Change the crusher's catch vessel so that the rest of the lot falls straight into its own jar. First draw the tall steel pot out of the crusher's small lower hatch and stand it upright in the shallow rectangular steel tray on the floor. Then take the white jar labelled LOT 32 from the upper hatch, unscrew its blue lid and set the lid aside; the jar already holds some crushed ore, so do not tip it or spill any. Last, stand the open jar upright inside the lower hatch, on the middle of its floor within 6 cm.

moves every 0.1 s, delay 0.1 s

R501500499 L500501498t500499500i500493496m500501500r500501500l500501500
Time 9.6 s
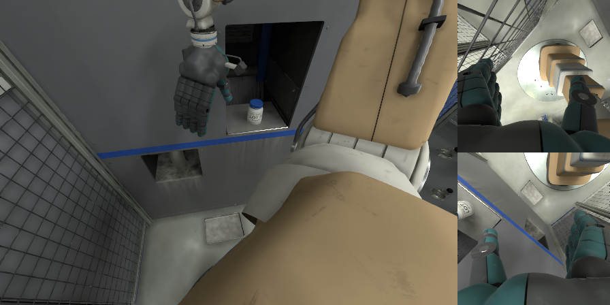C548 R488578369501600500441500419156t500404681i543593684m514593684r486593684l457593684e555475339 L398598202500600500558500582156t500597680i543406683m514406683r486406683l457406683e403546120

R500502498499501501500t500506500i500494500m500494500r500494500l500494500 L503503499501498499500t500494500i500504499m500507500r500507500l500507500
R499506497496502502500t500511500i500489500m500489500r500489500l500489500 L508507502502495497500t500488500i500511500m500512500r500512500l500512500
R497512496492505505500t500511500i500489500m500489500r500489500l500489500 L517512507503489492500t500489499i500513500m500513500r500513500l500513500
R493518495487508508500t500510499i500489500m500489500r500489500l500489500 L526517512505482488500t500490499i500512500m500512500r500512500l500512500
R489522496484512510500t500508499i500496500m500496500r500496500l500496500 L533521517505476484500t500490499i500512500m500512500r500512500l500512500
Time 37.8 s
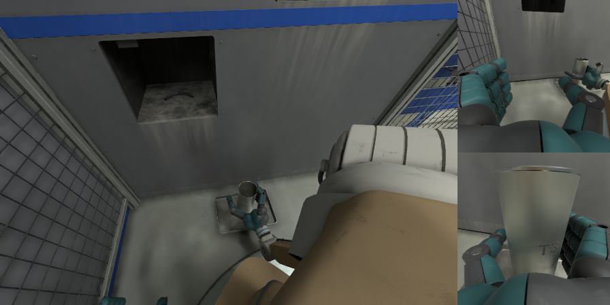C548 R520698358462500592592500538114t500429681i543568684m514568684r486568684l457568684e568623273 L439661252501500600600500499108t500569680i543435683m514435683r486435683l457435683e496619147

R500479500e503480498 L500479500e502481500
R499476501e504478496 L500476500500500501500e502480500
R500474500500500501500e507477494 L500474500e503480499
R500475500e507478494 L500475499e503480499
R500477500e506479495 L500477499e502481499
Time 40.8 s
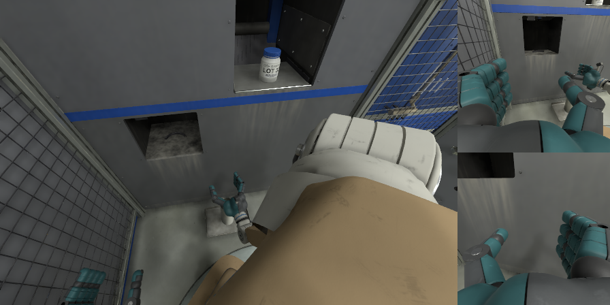C548 R497699375462500592592501538114t500429681i543568684m514568684r486568684l457568684e549627285 L415662268501499600600501499108t500569680i543435683m514435683r486435683l457435683e477626165

R501481499e502479498 L501481499e501480500
R501480499e502479499 L500480500499500499500e500479500
R501480500e502479498 L500479500e500479500
R501480500e502479498 L500479499500500500500e500479500
R501481499e501479499 L501481499e500480500
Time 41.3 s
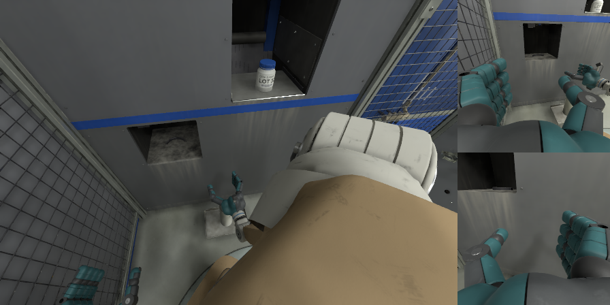C548 R495699376462500592592500538114t500429681i543568684m514568684r486568684l457568684e546628286 L413662270501500600600500499108t500569680i543435683m514435683r486435683l457435683e476626166

R500480499e501479499 L501481499e500479500
R500481499e500479500 L500481499e499479500
R500484500e496479503 L500483499e498479501
R500487500e492480506 L500487499e497480501
R500490500e496485503 L501490499e498486501
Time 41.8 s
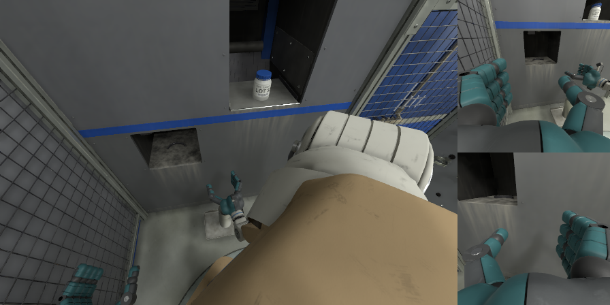C548 R493700378462500592592500538114t500429681i543568684m514568684r486568684l457568684e543628288 L411663271501500600600500499108t500569680i543435683m514435683r486435683l457435683e474627168

R501493500e501491499 L501493500e500491500
R501497499e503496497 L501496499e500496500
L500498499
L500500499
hold
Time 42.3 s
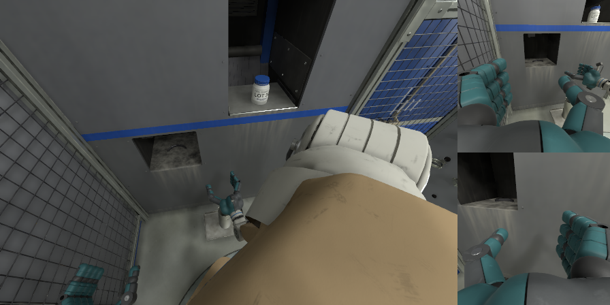C548 R493702378462500592592500538114t500429681i543568684m514568684r486568684l457568684e541628290 L411665271501500600600500499108t500569680i543435683m514435683r486435683l457435683e473627169

R500501500
hold
R500500500 L500499499
R500497500e503496498 L500496499e500496500
R500492500e502490498 L500491500e499491500
R500486500e502485499 L500485500e499485500
R500481500e504481497 L500481499e500481500
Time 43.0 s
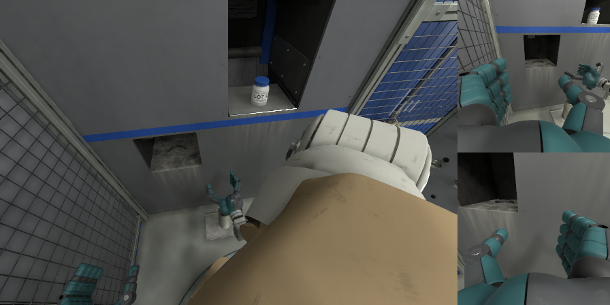C548 R492701378462500592592500538114t500429681i543568684m514568684r486568684l457568684e541629290 L411664272501499600600500499108t500569680i543435683m514435683r486435683l457435683e473628169

R500476500e508479494 L500477499e501479499
R500474499e510479492 L500475499e501479499
R500476499e508479494 L501476499e501479499
R500479499e503479498 L501479499e500479500
R500480500e500479500 L500481500e499479500
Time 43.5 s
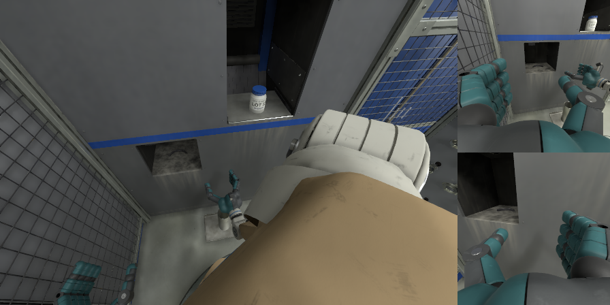C548 R491700379462500592592500538114t500429681i543568684m514568684r486568684l457568684e542629289 L409662272501500600600500499108t500569680i543435683m514435683r486435683l457435683e472628169

R500480500e501479499 L500480500e499479500
R500479500e502479498 L500479499e500479500
R501481499e500479500 L501481498e500479500
R501481499e500479500 L501481499e499479500
R500480500e501479499 L500480499e499479500
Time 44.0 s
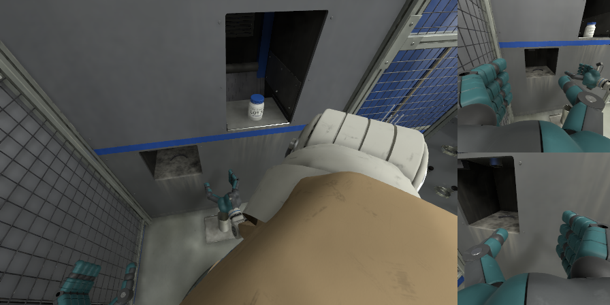C548 R491700380462500592592500538114t500429681i543568684m514568684r486568684l457568684e541629290 L409663273501500600600500499108t500569680i543435683m514435683r486435683l457435683e471628170

R500480500e502479498 L500479499e500479500
R500481499e502479498 L500480499e500479500
R500481499e501479499 L501481499e500479500
R500480499e502479499 L501480499e499479500
R500480500e502479499 L500480499e499479500
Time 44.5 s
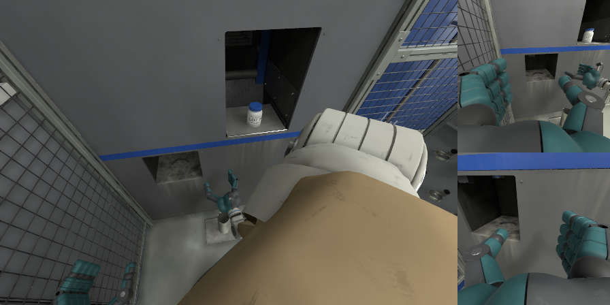C548 R490700380462500592592500538114t500429681i543568684m514568684r486568684l457568684e540629290 L408663273501500600600500499108t500569680i543435683m514435683r486435683l457435683e471628170

R501481499e502479499 L500480499e499480500
R501481499e502479499 L500480499e499480500
R500482499e500479500 L501481499e499479500
R500485500e494479504 L501485499e498480501
R500490500e492483506 L500490499e497484502
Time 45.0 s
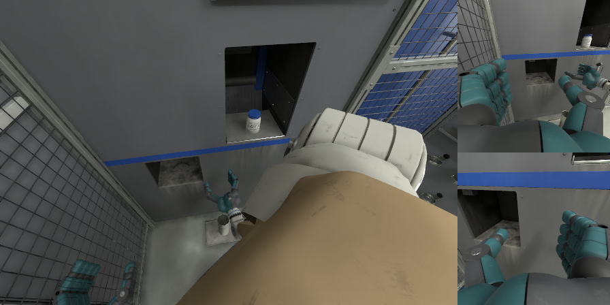C548 R490701380462500592592500538114t500429681i543568684m514568684r486568684l457568684e540629291 L408663274501500600600500499108t500569680i543435683m514435683r486435683l457435683e470628171

R500496500e496491503 Le498492501
Re501498499
L501500499
hold
R501501499
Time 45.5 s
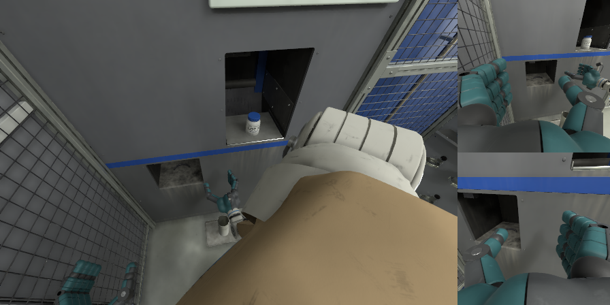C548 R490702380462500592592500538114t500429681i543568684m514568684r486568684l457568684e537628293 L408665274501500600600500499108t500569680i543435683m514435683r486435683l457435683e470627171

Rt500501500
R502501501500500498500t500504500i500496500m500496500r500496500l500496500
R504500503500499495500
R508497506500496489500t500504500i500496500m500496500r500496500l500496500
R513493508500494483500t500504500i500496500m500496500r500496500l500496500
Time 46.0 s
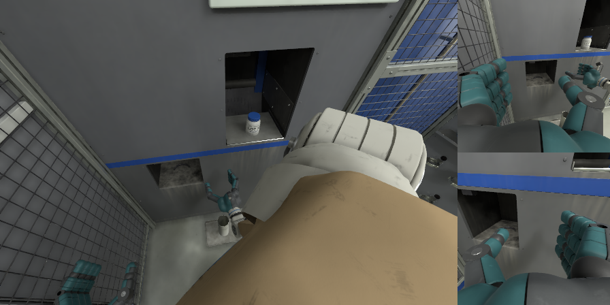C548 R491701381461502592592495539108t500431681i543565684m514565684r486565684l457565684e540628292 L408665274501500600600500499108t500569680i543435683m514435683r486435683l457435683e470627171

R516486508501491479500i500499500m500499500r500499500l500499500
R517478507503487476500t500501500
R517473504503483475500t500502500i500499500m500499500r500499500l500499500
R516470502503482475500t500510500i500496500m500496500r500496500l500496500
R516470501503481475500t500502500i500498500m500498500r500498500l500498500
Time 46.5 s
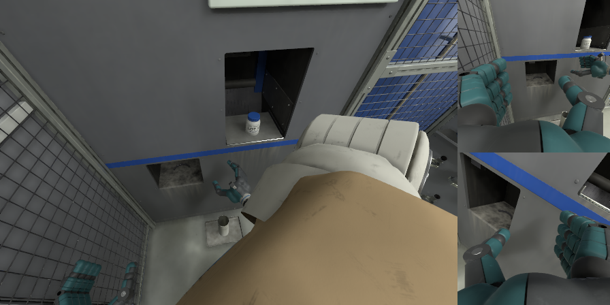C548 R499692385447520582571458556103t500434680i543563684m514563684r486563684l457563684e567622284 L408665274501499600600500499108t500569680i543435683m514435683r486435683l457435683e470627171

R515470500503480476500t500506500i500497500m500497500r500497500l500497500
R515473499502480477500t500498500i500501500m500501500r500501500l500501500
R514475499502480477500
R515477500501481476500i500501500m500501500r500501500l500501500
R515478501501481476500
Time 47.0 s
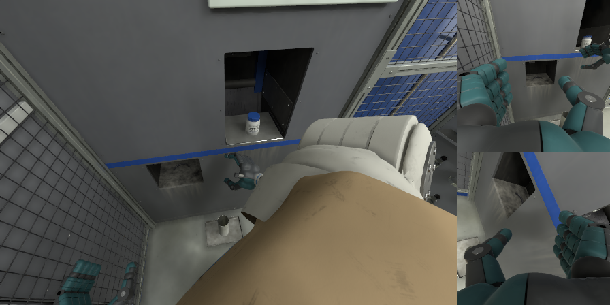C548 R506678385435545561522434572098t500437681i543561684m514561684r486561684l457561684e593606291 L407665274501499600600500499108t500569680i543435683m514435683r486435683l457435683e469627171

R515479502501482476500
R514481504501482476500
R514481508502483476500
R513481511502483476500
R514482514502483476500
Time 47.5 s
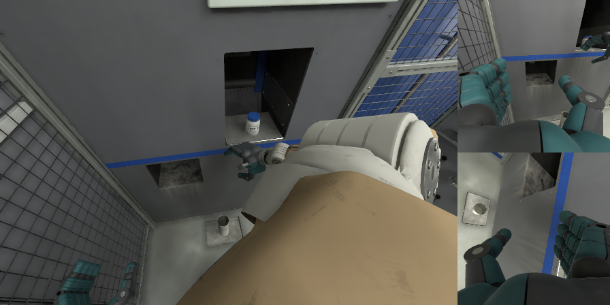C548 R514667387446573542467435569099t500436681i543561684m514561684r486561684l457561684e607582313 L407665273501499600600500499108t500569680i543435683m514435683r486435683l457435683e469627171

R513482517502482476500
R514481520502481476500
R515480524502481476500
R517478527501481477500
R519476530500480477500
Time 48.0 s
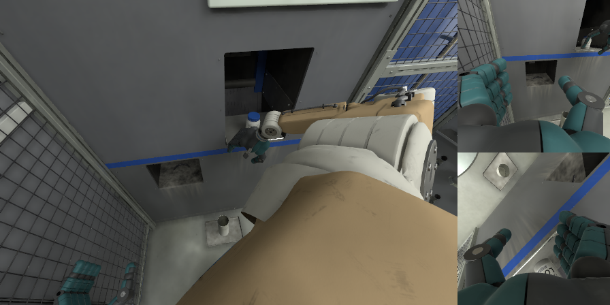C548 R522658398472591531421460546099t500436681i543561684m514561684r486561684l457561684e603560335 L407665273501500600600500499108t500569680i543435683m514435683r486435683l457435683e469627170

R522474533498480478500
R523470534495479480500
R521468530494480484500
R517469523493482488500
R512476515494486492500
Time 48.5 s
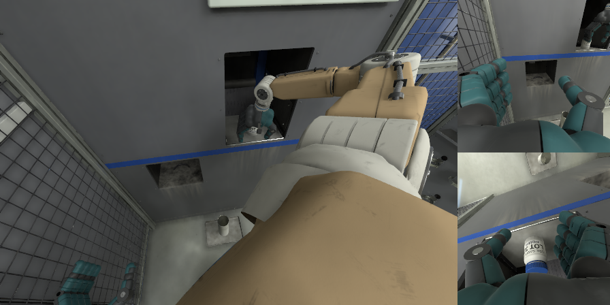C548 R534642414496598518401494512099t500436681i543561684m514561684r486561684l457561684e593547348 L407665273501500600600500499108t500569680i543435683m514435683r486435683l457435683e469627170

R507484508496491496500
R504492503498496498500
R502497500
R501500499
hold
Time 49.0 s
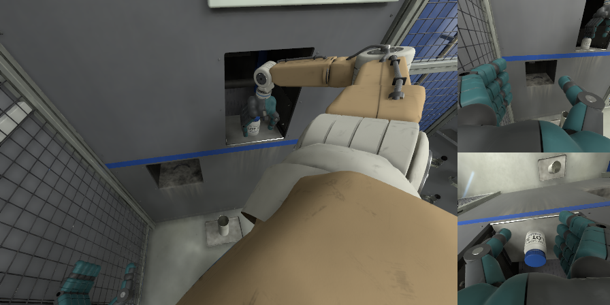C548 R537636418500599512400500500099t500436681i543561684m514561684r486561684l457561684e589545351 L407665273501500600600500499108t500569680i543435683m514435683r486435683l457435683e469627170

hold
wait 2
R500499497
hold
R501499497
hold
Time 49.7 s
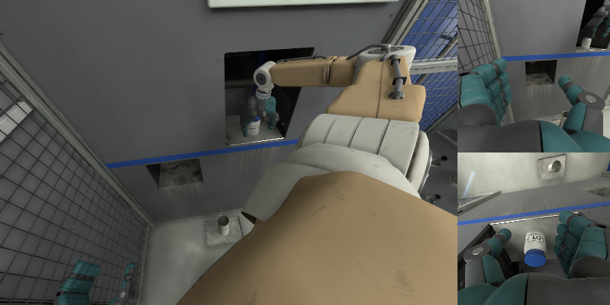C548 R537636418500599512400500500099t500436681i543561684m514561684r486561684l457561684e589545351 L407665273501500600600500499108t500569680i543435683m514435683r486435683l457435683e469627170

hold
R500500505t500503500i500497500m500497500r500497500l500497500
R499500512499500500500t500505500i500496500m500496500r500496500l500496500
R498500522i500496500m500496500r500496500l500496500
R498501530498500500500t500501500i500501500m500501500r500501500l500501500
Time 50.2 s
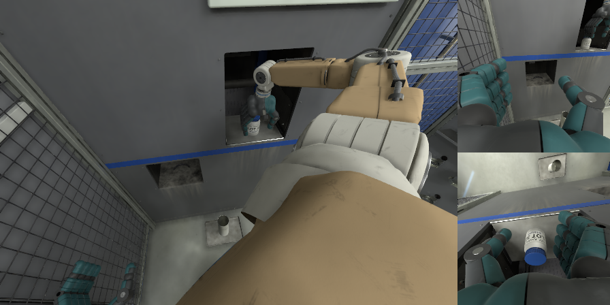C548 R537636421500599511400500500096t500438681i543559684m514559684r486559684l457559684e588548352 L407665273501500600600500499108t500569680i543435683m514435683r486435683l457435683e469627170

R498502534t500506500i500498500m500498500r500498500l500498500
R498503534499500500500t500502500
R499503529t500504500i500498500m500498500r500498500l500498500
R499502522t500510500i500495500m500495500r500495500l500495500
R500501513t500501500i500499500m500499500r500499500l500499500
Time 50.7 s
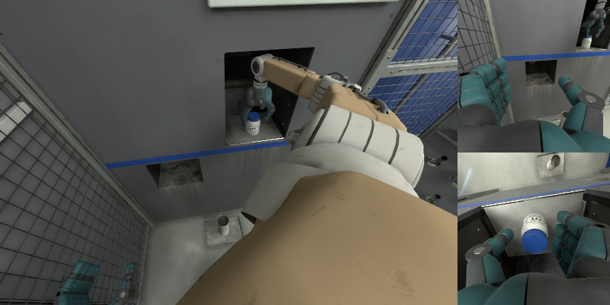C548 R536637438499600507400499500089t500442681i543557684m514557684r486557684l457557684e572565357 L407665273501500600600500499108t500569680i543435683m514435683r486435683l457435683e469627170

R501501506t500498500i500499500m500499500r500499500l500499500
hold
R501500499
hold
hold
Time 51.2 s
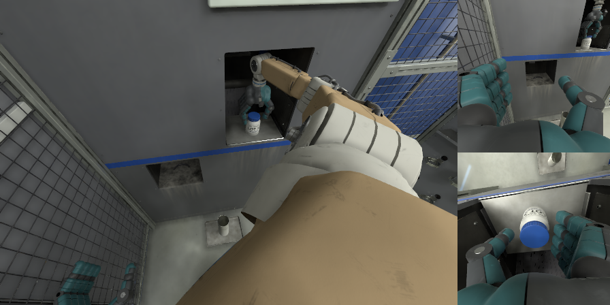C548 R536637442500600508400500500086t500443681i543555684m514555684r486555684l457555684e567567359 L407664273501500600600500499108t500569680i543435683m514435683r486435683l457435683e470627170

R501501501t500503500i500498500m500498500r500498500l500498500
R501501503t500508500i500492500m500492500r500492500l500492500
R500501501t500512500i500488500m500488500r500488500l500488500
Rt500512500i500488500m500488500r500488500l500488500
Rt500512500i500488500m500488500r500488500l500488500
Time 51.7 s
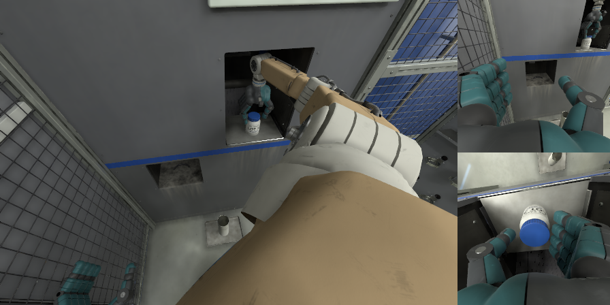C548 R537638444500600508400500500075t500448681i543548684m514548684r486548684l457548684e565567360 L407665273501500600600500499108t500569680i543435683m514435683r486435683l457435683e470627170

Rt500512500i500488500m500488500r500488500l500488500
Rt500512500i500487500m500487500r500487500l500487500
Rt500505499i500499499m500499499r500499499l500499499
Rt500516496i500497498m500497498r500497498l500497498
Rt500526492i500493497m500494497r500494497l500493497
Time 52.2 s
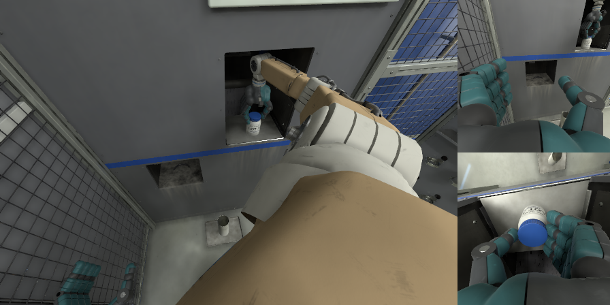C548 R537638444500600509400500500056t500455681i543537685m514537685r486537685l457537685e566567360 L407664273501500600600500499108t500569680i543435683m514435683r486435683l457435683e470627170

Rt500526492i500490497m500490497r500490497l500490497
Rt500526493i500488498m500488498r500488498l500488498
Rt500524494m500487498r500487498
hold
Rm500487497r500487497
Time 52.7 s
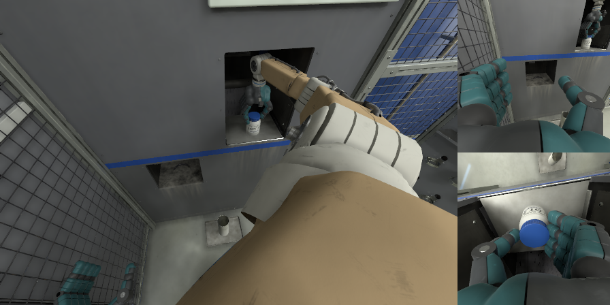C548 R537638444500600509400500500054t500459680i543539684m514539684r486539684l457539684e566567360 L407664273501500600600500499108t500569680i543435683m514435683r486435683l457435683e470627170

hold
hold
R501498498
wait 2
R500500498
hold
R500499498 Lt500502500i500498500m500498500r500498500l500498500
R500498498
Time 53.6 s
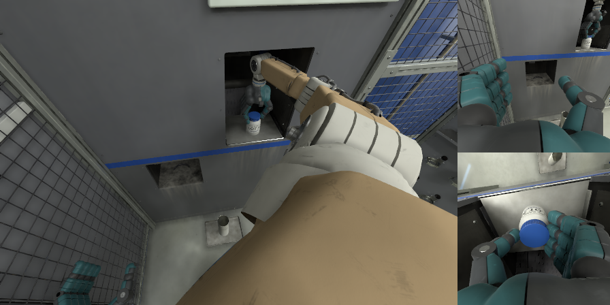C548 R537638444500600509400500500054t500459680i543539684m514539684r486539684l457539684e566567360 L407664273501500600600500499108t500569680i543435683m514435683r486435683l457435683e469627170

R501497497
R501496494 Lt500501500
R502494488
R502493480
R502494471
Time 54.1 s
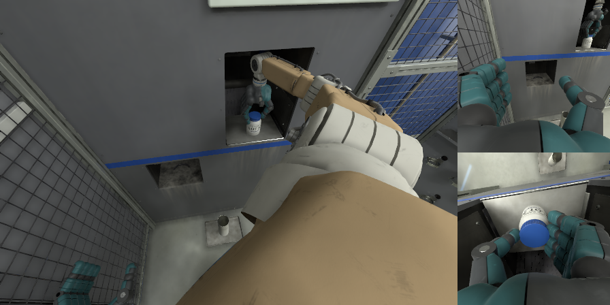C548 R537636440500600509400500500054t500459680i543539684m514539684r486539684l457539684e569566359 L407664272501500600600500499111t500570681i543433683m514433683r486433683l457433683e470627169

R502496461
R499496455500502500500
R495496453500505501500
R488496454499510501500
R482497456499517500500
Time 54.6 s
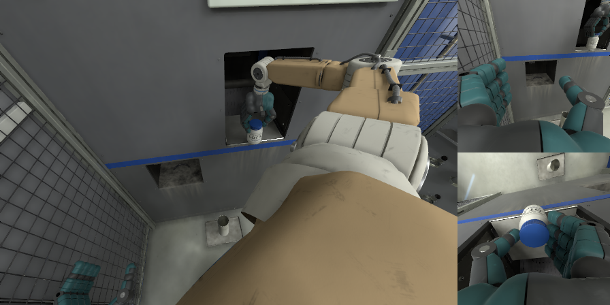C548 R535634419501599510400500506054t500459680i543539684m514539684r486539684l457539684e586550352 L407664273501499600600500499111t500570681i543433683m514433683r486433683l457433683e469627170

R477499458499524500500
R476502460499530501500
R476507461500533501500
R477514463500533500500
R476522466500533500500
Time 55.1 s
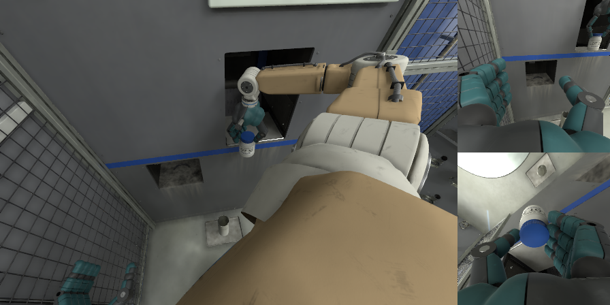C548 R523636398505600508416500554054t500459680i543539684m514539684r486539684l457539684e589549351 L407665273501500600600500499111t500570681i543433683m514433683r486433683l457433683e469627170

R473528470500534501500
R468531473500533501500
R464532474500531500500
R460532476500529500500
R457530477500527500500
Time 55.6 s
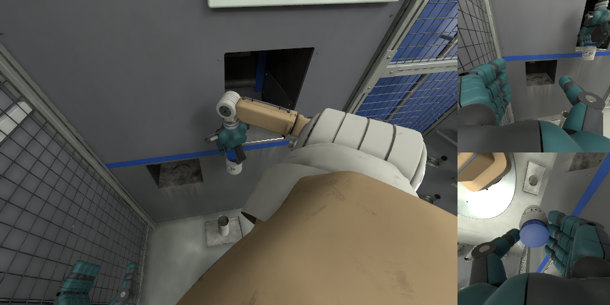C548 R506651383508600503463500593054t500459680i543539684m514539684r486539684l457539684e576587344 L407664273500500600600500500111t500570681i543433683m514433683r486433683l457433683e470627170

R455527478500526500500
R453524480501525500500
R451521482501524500500
R449518483501523500500
R449513483501523500500
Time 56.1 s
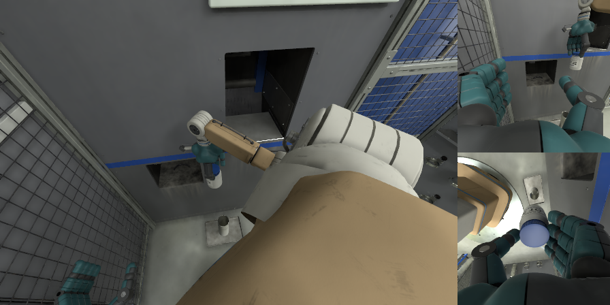C548 R480665373509600498511501599054t500459680i543539684m514539684r486539684l457539684e547612331 L408665273501500600600500499111t500570681i543433683m514433683r486433683l457433683e470627170

R448508484501522500500
R447504484501521500500
R446500484501521501500
R447495483501521501500 L500501501
R448491482501520501500 L498501505
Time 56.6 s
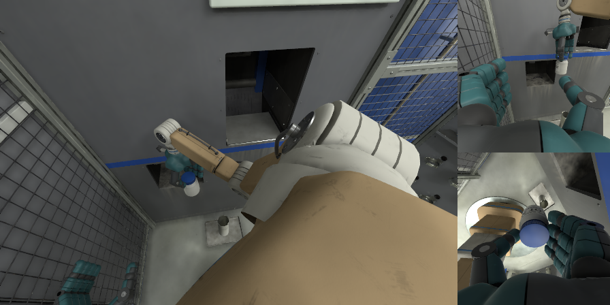C548 R452668365508600495551500586054t500459680i543539684m514539684r486539684l457539684e518616324 L408665273501500600600500499111t500570681i543433683m514433683r486433683l457433683e471627170

R449488480501519501500 L495500512
R450485479501519500500 L492500520
R452482478501519500500 L489500528501501500500
R454480476501519501500 L487499535
R456478475501519501500 L487499538
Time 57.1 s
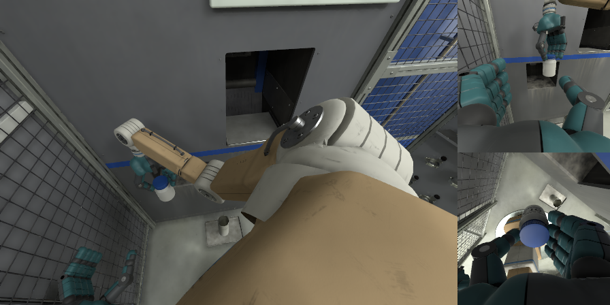C548 R424660355506600493579499561054t500459680i543539684m514539684r486539684l457539684e494609320 L404665284502498600600500498111t500570681i543433683m514433683r486433683l457433683e466628177

R457476475500520501500 L487498539
R458475474500522501500 L487498539
R460474473501523501500 L487498539
R463474474501523500500 L488498538
R468476477500521501500 L489497537498499500500
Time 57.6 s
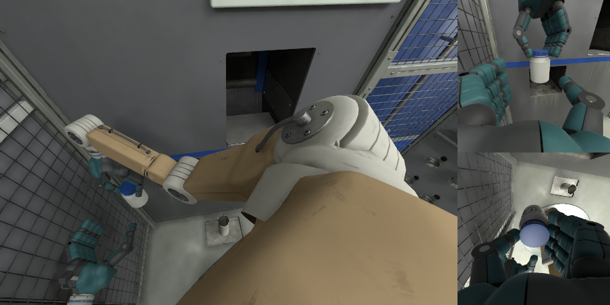C548 R401647341502600492597500524054t500459680i543539684m514539684r486539684l457539684e477599315 L397663306502498600600500498111t500570681i543433683m514433683r486433683l457433683e455627193

R476482482500516501500 L491497535
R486488488500511501500 L494498533
R494493493500506501500 L495500530
L496500528499500500500
L497500524
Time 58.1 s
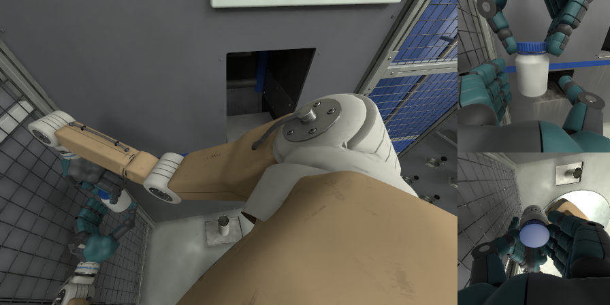C548 R391639334500600492600500501054t500459680i543539684m514539684r486539684l457539684e468592311 L393662324501499600600500499111t500570681i543433683m514433683r486433683l457433683e445622208

L497500521
R501500500 L498500515
L499500510
L500500504
hold
